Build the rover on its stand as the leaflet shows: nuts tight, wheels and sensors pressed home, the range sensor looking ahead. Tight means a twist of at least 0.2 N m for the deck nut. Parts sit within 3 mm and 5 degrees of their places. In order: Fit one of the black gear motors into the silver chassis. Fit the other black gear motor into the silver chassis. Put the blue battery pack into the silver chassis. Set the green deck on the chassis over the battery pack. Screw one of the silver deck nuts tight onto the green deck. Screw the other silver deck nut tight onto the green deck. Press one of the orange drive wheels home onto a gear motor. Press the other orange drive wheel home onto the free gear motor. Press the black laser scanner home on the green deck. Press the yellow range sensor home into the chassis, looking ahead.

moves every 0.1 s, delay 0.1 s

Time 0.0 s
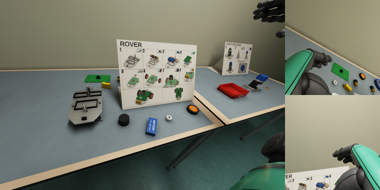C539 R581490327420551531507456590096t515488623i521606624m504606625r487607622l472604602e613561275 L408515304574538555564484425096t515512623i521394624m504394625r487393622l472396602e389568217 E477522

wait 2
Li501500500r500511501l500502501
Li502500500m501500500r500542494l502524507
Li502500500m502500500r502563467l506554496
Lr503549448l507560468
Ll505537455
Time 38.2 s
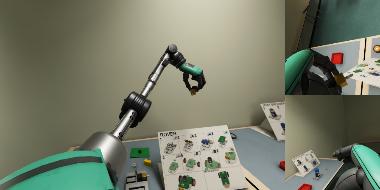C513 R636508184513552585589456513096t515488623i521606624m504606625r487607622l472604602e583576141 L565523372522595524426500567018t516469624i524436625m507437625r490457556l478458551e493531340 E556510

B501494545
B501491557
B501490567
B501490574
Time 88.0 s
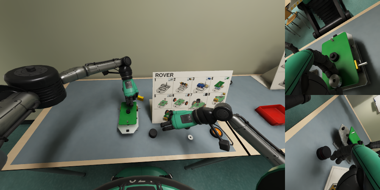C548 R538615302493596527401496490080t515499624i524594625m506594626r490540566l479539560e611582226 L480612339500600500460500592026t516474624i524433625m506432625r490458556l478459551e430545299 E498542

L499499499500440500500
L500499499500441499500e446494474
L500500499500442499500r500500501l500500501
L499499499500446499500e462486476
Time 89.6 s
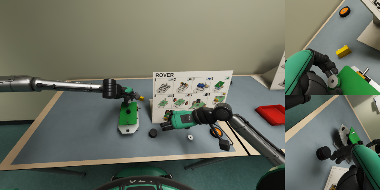C547 R538615302493596527401496490080t515499624i524594625m506594626r490540566l479539560e611582226 L480612339500600499480499402027t515474624i524432625m506432625r490460562l478460556e399532285 E498542

L500500501500440501500r500500502l500500502e544513526
L500501500499440501500r500500502l500500502
L500500499499446501500
L500500498499466501500r500500501
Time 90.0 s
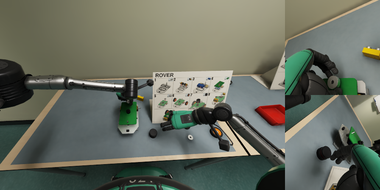C547 R538615302493596527401496490080t515499624i524594625m506594626r490540566l479539560e611582226 L480612340501600500559499420028t515474624i524432625m506432625r490460565l478461559e414538294 E498542

L500500498
hold
L499500499500500501500
L500500500e502496501
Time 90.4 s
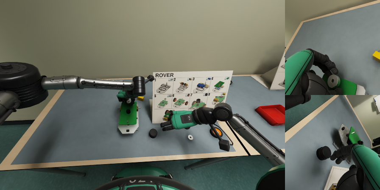C547 R538615302493596527401496490080t515499624i524594625m506594626r490540566l479539560e611582226 L480612339501600500574500433028t515474624i524432625m506432625r490460565l478461559e420541296 E498542

hold
hold
Lt500497500i500503500m500503500
L500499500500501500500t500495500i500504500m500505500
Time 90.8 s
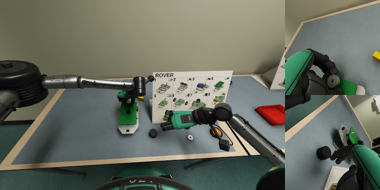C547 R538615302493596527401496490080t515499624i524594625m506594626r490540566l479539560e611582226 L480612339500600500574500433027t515474624i524432625m506432625r490460565l478461559e421540297 E498542

L500499500500502500500i500505500m500505500
L500499500500506500500t500496500i500505500m500500499
L500499500500523500500t500497499i499500500m500502499
L501500500500542500500t501492498i499502499m500505498r500499498l501500499e469487488
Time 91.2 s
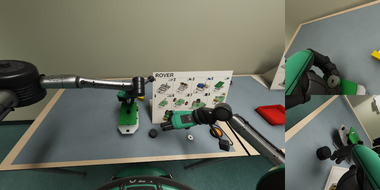C547 R538615302493596527401496490080t515499624i524594625m506594626r490540566l479539560e611582226 L480612339500600500569500428021t515471625i524437626m506434625r490460565l478461559e420540296 E498542

L500500500500554500500t501489497i499503499m500507498r500500497l501500497
L499499499500558500500t500488497i500504499e458487477
L499499499500559500500r500500497l501500497
L500500499500558499500t499487496i500504499m499507498r500500497e468486477
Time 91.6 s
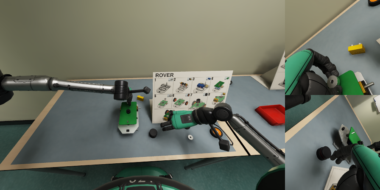C547 R538615302493596527401496490080t515499624i524594625m506594626r490540566l479539560e611582226 L481612339499600499501499400018t517470624i523438625m507435625r491460563l479461556e406535290 E498542

L500500500500551499500l500500498
L500499500500542499500t498488496i499503499r499500497l500500498e492480492
L500499500500537499500
L500499501500534499500r500499497l500499498
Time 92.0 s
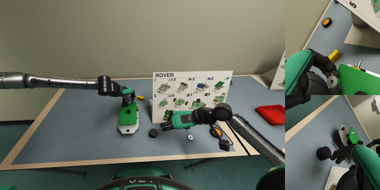C547 R538615302493596527401496490080t515499624i524594625m506594626r490540566l479539560e611582226 L480612339499600499438498422018t516470624i523439625m506436625r490460559l479461554e398529283 E498542

L500499502501530499500
L500499502501528499500e498513500
L500499502500528499500r499499499l500499499e494530498
L500499502500533500500e497542499
